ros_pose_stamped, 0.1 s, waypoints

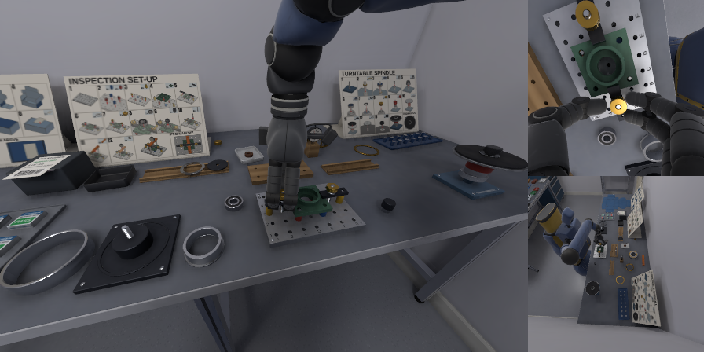R 440 -64 61, 0 0 -100, -98 20 0, 25, tips 0 -25 159, 15 23 160, -15 23 160. Base. Head -3 34. Camera 142 -8 318, 83 -4 -56, -5 -100 0
pose: {position: {x: 0.4400, y: -0.0643, z: 0.0607}, orientation: {x: -0.633, y: 0.774, z: 0.000, w: 0.002}}
gripper: {position: 0.0253}
thumb: {thumb_x: 0.0000, thumb_y: -0.0247, thumb_z: 0.1587}
index: {index_x: 0.0152, index_y: 0.0231, index_z: 0.1600}
middle: {middle_x: -0.0152, middle_y: 0.0231, middle_z: 0.1600}
base: {forward: 0.0000, left: 0.0000, turn_left: 0.000}
head: {pan: -0.053, tilt: 0.594}

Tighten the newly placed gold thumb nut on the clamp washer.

pose: {position: {x: 0.4398, y: -0.0641, z: 0.0612}, orientation: {x: -0.724, y: 0.690, z: 0.001, w: 0.003}}
gripper: {position: 0.0251}
thumb: {thumb_x: 0.0000, thumb_y: -0.0256, thumb_z: 0.1587}
index: {index_x: 0.0152, index_y: 0.0228, index_z: 0.1599}
middle: {middle_x: -0.0152, middle_y: 0.0225, middle_z: 0.1599}
base: {forward: 0.0000, left: 0.0001, turn_left: 0.000}
